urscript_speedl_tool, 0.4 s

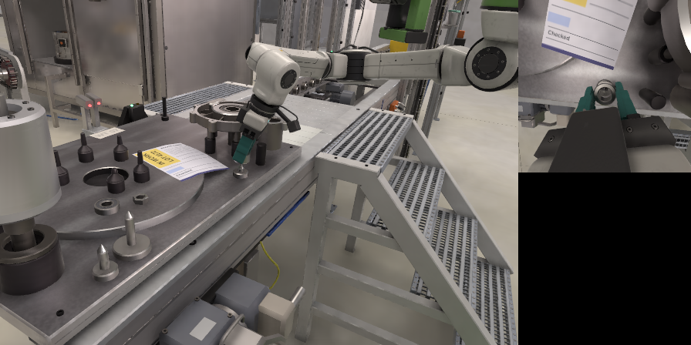R -21 360 859, -33 94 9, 24 0 97, 39. Camera 587, 3 43 90, 100 -6 0

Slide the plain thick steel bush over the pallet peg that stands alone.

speedl(in_tool([-0.018, 0.000, 0.054, 0.00, 0.00, 0.00]), a=5)
rq_move(184)
